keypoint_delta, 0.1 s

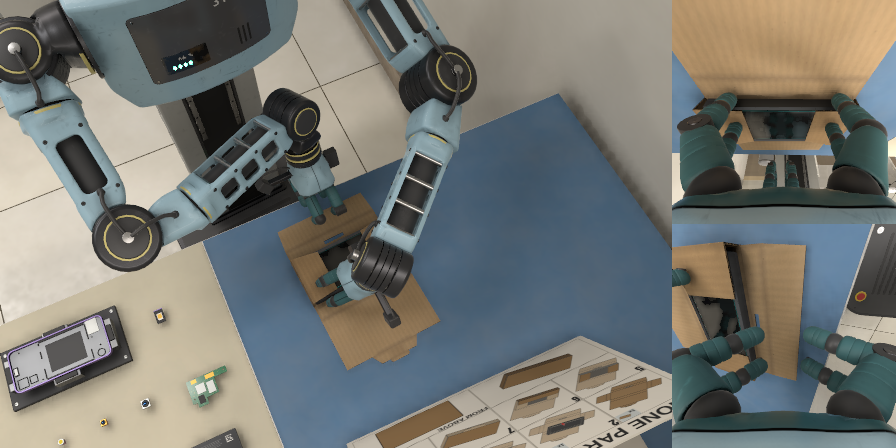R -61 1045 490, 16 93 -32, -43 36 83, 33, tips 19 -25 110, 19 25 109, -19 25 109, -19 -25 109. L -1 1042 368, -16 95 27, -88 -1 -47, 98, tips 19 57 131, 19 -57 131, -19 -58 131, -19 58 131. Base. Camera 1868, -3 91 41, 100 3 0

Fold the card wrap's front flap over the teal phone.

R501507498502499496498502504t500500499i500500500m500500500r500500500 L499505501497500496505499501t500500500i500500500m500505501r500497501 B500500500
